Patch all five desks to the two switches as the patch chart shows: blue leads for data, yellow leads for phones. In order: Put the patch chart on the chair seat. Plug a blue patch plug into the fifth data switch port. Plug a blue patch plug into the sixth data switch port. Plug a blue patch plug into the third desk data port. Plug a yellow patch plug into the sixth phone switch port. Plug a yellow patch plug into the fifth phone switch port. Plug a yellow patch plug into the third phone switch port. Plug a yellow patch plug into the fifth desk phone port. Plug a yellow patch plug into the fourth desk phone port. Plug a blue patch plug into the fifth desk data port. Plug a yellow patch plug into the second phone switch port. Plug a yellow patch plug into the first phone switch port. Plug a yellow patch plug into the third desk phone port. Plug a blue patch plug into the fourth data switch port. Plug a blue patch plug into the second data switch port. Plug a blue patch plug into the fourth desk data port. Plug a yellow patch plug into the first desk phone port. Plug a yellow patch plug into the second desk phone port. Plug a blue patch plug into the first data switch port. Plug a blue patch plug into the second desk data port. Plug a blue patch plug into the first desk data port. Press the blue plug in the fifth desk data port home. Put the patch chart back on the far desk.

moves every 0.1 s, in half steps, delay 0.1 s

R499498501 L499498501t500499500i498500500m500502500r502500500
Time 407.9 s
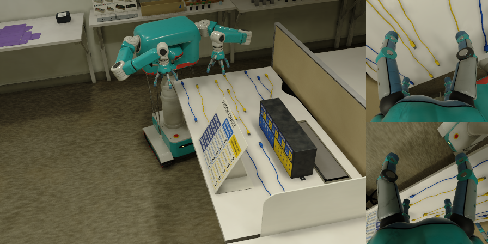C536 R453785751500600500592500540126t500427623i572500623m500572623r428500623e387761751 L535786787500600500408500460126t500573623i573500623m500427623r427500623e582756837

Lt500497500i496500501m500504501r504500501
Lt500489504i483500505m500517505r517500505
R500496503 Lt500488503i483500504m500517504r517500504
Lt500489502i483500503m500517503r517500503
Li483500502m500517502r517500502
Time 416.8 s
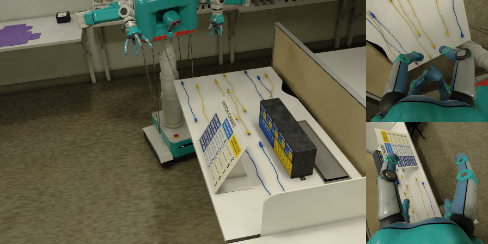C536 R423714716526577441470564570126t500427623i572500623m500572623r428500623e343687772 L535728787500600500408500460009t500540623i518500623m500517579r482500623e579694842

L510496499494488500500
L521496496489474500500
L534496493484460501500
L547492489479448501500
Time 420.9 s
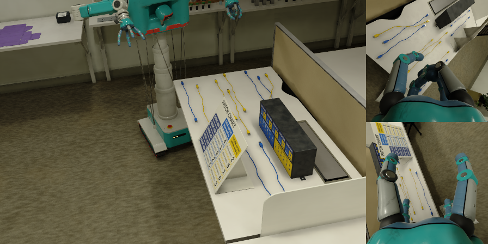C536 R409713750526576441470565570126t500427623i572500623m500572623r428500623e329687805 L565714818526576441530435430000t500486600i518500623m500514579r482500623e580687914

B495500498
Lt500491485 B500500491
B502500480
L496494504 B503499469
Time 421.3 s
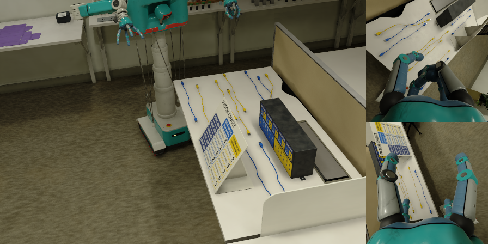C536 R407714752525577441470564571126t500427623i572500623m500572623r428500623e327687809 L564715819525577441530436429000t500486601i518500623m500515579r482500623e578687917

R496494504 B503498461
R497498500 L499498499 B504497454
B505496447
L498498499 B505495442
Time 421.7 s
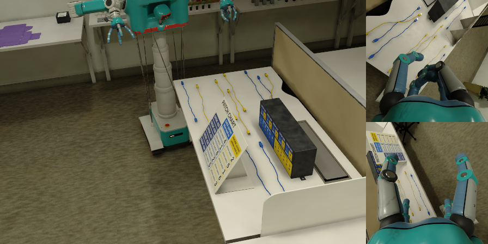C536 R391714756519577438478564573126t500427623i572500623m500572623r428500623e318687821 L554714805519576438522436427000t500486599i518500623m500515578r482500623e580687900

B505493439
B506491436
B506489433
R497498501 B506487431
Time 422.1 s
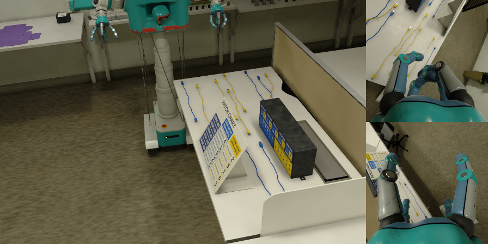C536 R365714766506577436493564576126t500427623i572500623m500572623r428500623e305687844 L534714781506576436507436424000t500486600i518500623m500515578r482500623e578687869

L500496500 B506484429
B507481429
B507479428
L498498501 B508477431
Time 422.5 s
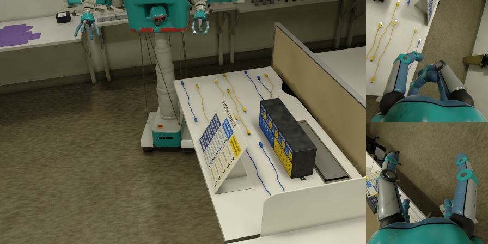C536 R336714784491577436511564576126t500427623i572500623m500572623r428500623e297687874 L504714758490576436488436424000t500486600i518500623m500515578r482500623e567687833

B509474432
Lt500491486 B510471437
B511469445
B510467450
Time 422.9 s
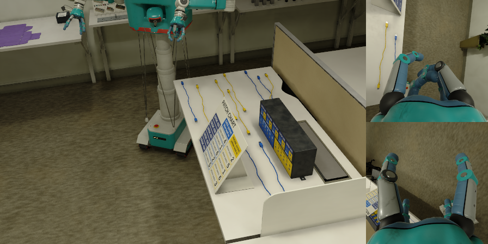C536 R311714809475577441530564571126t500427623i572500623m500572623r428500623e296687906 L467714743475577441470436430000t500486599i518500623m500515578r482500623e548687799

B509465456
R500496500 L502496502 B509463463
B508461470
R500498498 B506460476
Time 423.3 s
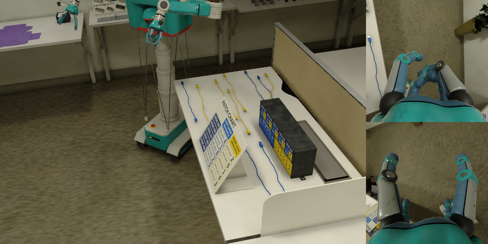C536 R296714831464577447543564563126t500427623i572500623m500572623r428500623e300687929 L437714736464577447457436437000t500486600i518500623m500515578r482500623e526687775

B505458485
B504457494
L502496501 B502456501
B501455504
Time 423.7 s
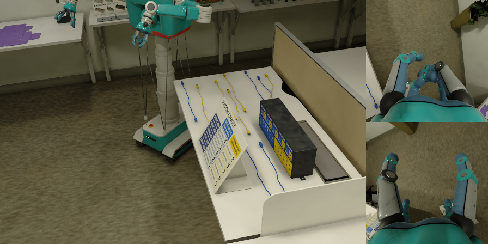C536 R289714842459577450549564559126t500427623i572500623m500572623r428500623e304687940 L420714734459577451451436441000t500486599i518500623m500515578r482500623e513687764

R505494503
B503455504
B507456506
B511455519
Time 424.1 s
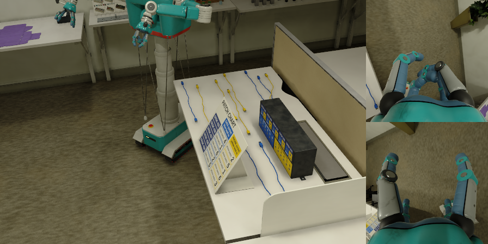C536 R289713843458576451550564558126t500427623i572500623m500572623r428500623e303687940 L418714733458576451450435442000t500485599i518500623m500515578r482500623e511687763

L501498497 B514456529
R504496499 L506496500 B518456535
L504496501500498500500 B522457541
B525458546
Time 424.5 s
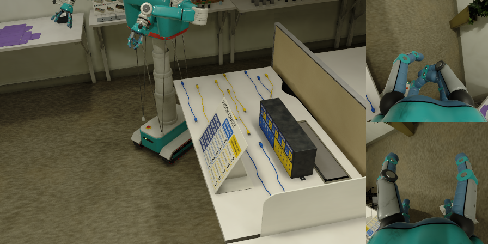C536 R284714838458577451550564558126t500427623i572500623m500572623r428500623e299687935 L414714728458576451450436442000t500486600i518500623m500515578r482500623e507687758

B529459549
B533461551
B536463554
B539465557
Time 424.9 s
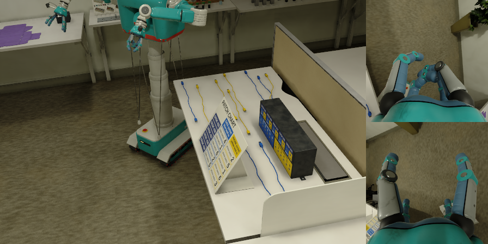C536 R279714821461577449546564561126t500427623i572500623m500572623r428500623e288687918 L414714718461577448454436439000t500486599i518500623m500515578r482500623e506687753

R502496498 L502498500 B542467558
B546469560
B550471562
B553473564
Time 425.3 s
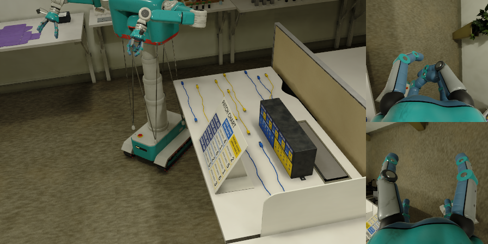C536 R274714794466576446541564565126t500427623i572500623m500572623r428500623e274687892 L417714704466577445459436435000t500486600i518500623m500515578r482500623e505687746

B555476566
B558478568
L502498500 B561481569
B564484571
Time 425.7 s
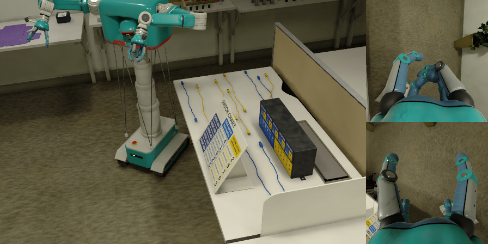C536 R269714760472577442534564569126t500427623i572500623m500572623r428500623e260687857 L422714685472577442467436431000t500486598i518500623m500515578r482500623e505687737

R502498498 B567487573
B569490574
B571493575
B573496576
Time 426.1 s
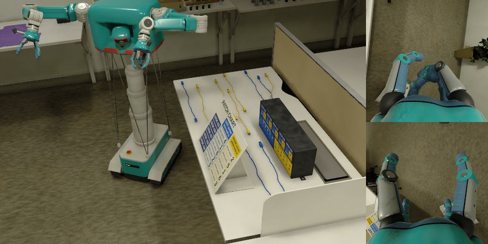C536 R269714718479577439525564572126t500427623i572500623m500572623r428500623e247687814 L430714664480577439476436427000t500485599i518500623m500515578r482500623e506687726

B575499576
L502498498 B576502577
B578505572
B578507565
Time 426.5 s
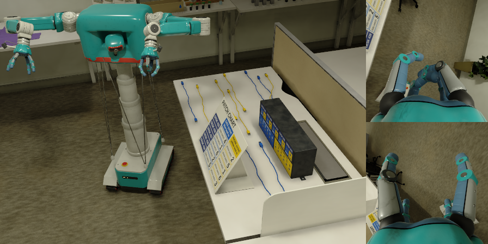C536 R278714670490577437513564576126t500427623i572500623m500572623r428500623e240687761 L446714643490577436488436424000t500486600i518500623m500515577r482500623e510687717

B579509559
B579510551
B579511543
B578512536
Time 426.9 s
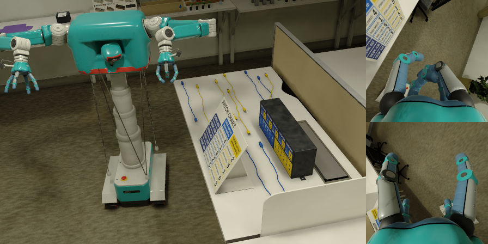C536 R299714618503577436497564577126t500427623i572500623m500572623r428500623e244687699 L469714625503577436503436424000t500485599i518500623m500515578r482500623e517687710

B577513531
R499498502 B576513529
L500498500 B575514528
B574514527
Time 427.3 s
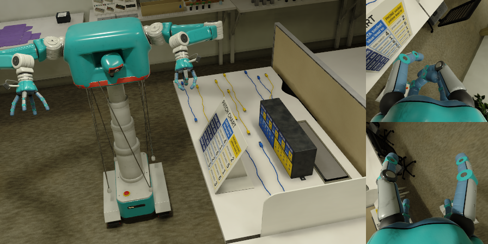C536 R325714572513577437485564575126t500427623i572500623m500572623r428500623e257687644 L491714607513577437516436425000t500485600i518500623m500515577r482500623e525687699

B573515527
R502496501 B572516527
B570516526
B569517524
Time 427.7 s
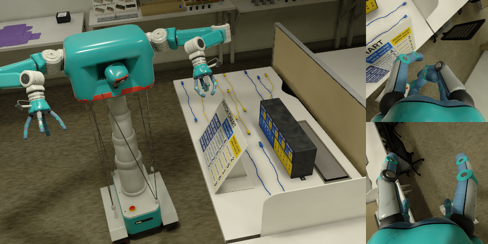C536 R354714534522577440474564572126t500427623i572500623m500572623r428500623e277687594 L513714593523577440527436428000t500485598i518500623m500515577r482500623e533687688

B569518522
B567518522
B565518521
B564519519
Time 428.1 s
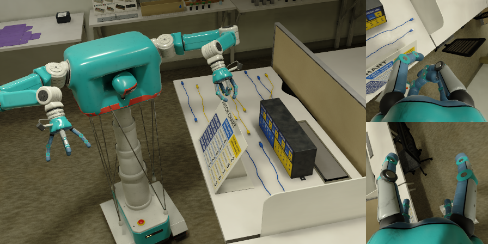C536 R385714503530577443464564568126t500427623i572500623m500572623r428500623e301687552 L536715582530577443536436432000t500485599i518500623m500515577r482500623e542687680

R495494504 L497494502 B563519517
R500498500 L500496500 B561520516
B559520514
R499496503 B556520513
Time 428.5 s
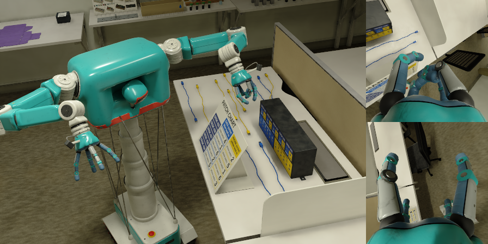C536 R416714479536577447457564563126t500427623i572500623m500572623r428500623e326687519 L556714576537577447544436437000t500486599i518500623m500515577r482500623e551687674

B554521511
B551521508
B548522506
B544522504
